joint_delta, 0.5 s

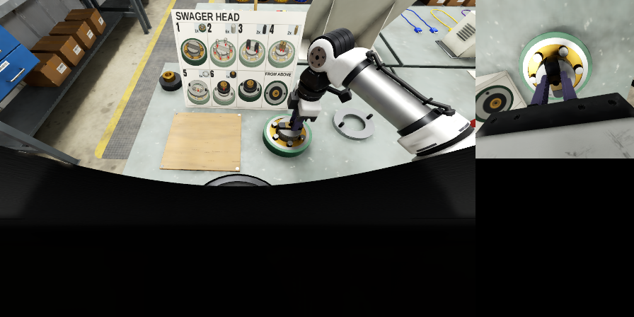R joints 93 99 -77 125 104 -95 -55, 572 -187 74, 0 0 -100, -100 3 0, 23. Torso joints 522. Base. Head 0 63. Camera 233 0 485, 45 0 -89, 0 -100 0

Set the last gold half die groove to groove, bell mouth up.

R499498496503496502505477 B500500500
